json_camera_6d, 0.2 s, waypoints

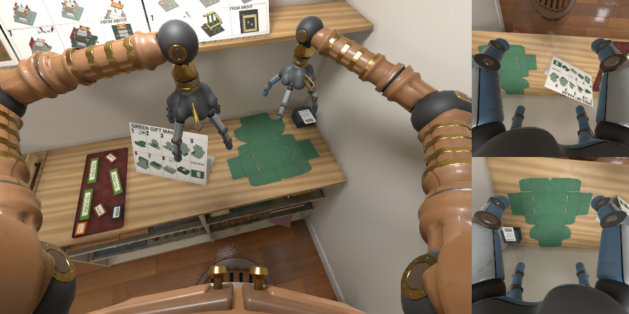R 227 -237 876, 0 54 84, -88 -40 25, 195, tips 0 -110 179, 109 0 179, 0 109 179, -109 0 179. L -118 -81 658, 0 54 84, -48 74 -47, 195, tips 0 110 179, 110 0 179, 0 -110 179, -110 0 179. Base. Head 1 57. Camera 1060, 0 -54 -84
{"right": {"position": [0.227, -0.237, 0.876], "rotation": [-0.474, 0.743, -0.473, -0.880, -0.402, 0.252], "gripper": 0.195, "thumb": [0.000, -0.110, 0.179], "index": [0.109, 0.000, 0.179], "middle": [0.000, 0.109, 0.179], "ring": [-0.109, 0.000, 0.179]}, "left": {"position": [-0.118, -0.081, 0.658], "rotation": [0.875, 0.409, -0.259, -0.484, 0.739, -0.470], "gripper": 0.195, "thumb": [0.000, 0.110, 0.179], "index": [0.110, 0.000, 0.179], "middle": [0.000, -0.110, 0.179], "ring": [-0.110, 0.000, 0.179]}, "base": [0.000, 0.000, 0.000], "head": [0.020, 0.999]}

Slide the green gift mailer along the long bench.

{"right": {"position": [0.227, -0.237, 0.876], "rotation": [-0.462, 0.748, -0.477, -0.887, -0.391, 0.247], "gripper": 0.195, "thumb": [0.000, -0.110, 0.179], "index": [0.109, 0.000, 0.179], "middle": [0.000, 0.109, 0.179], "ring": [-0.109, 0.000, 0.179]}, "left": {"position": [-0.117, -0.081, 0.660], "rotation": [0.880, 0.399, -0.258, -0.475, 0.749, -0.463], "gripper": 0.195, "thumb": [0.000, 0.110, 0.179], "index": [0.110, 0.000, 0.179], "middle": [0.000, -0.110, 0.179], "ring": [-0.110, 0.000, 0.179]}, "base": [0.000, 0.000, 0.000], "head": [0.020, 0.999]}
